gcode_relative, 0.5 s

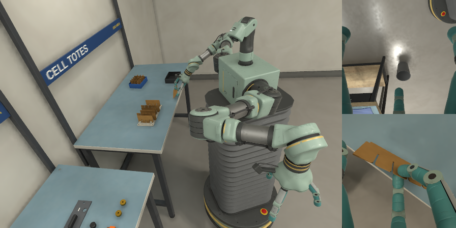R 258 -590 68, 59 -14 -79, -23 -97 0, 51, tips 0 -87 145, 8 2 145, -5 1 145. L 196 576 303, 0 0 -100, 0 -100 0, 142, tips 0 82 147, 71 -41 147, -71 -41 147. Base. Camera 532 874 934, -10 -80 -59, -96 23 -14

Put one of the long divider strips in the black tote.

T1 G91 G1 X6.5 Y0.9 Z61.4 A5.7 B0.8 C-8.7 S48.2
T2 G91 G1 X-0.2 Y0.4 Z-0.1
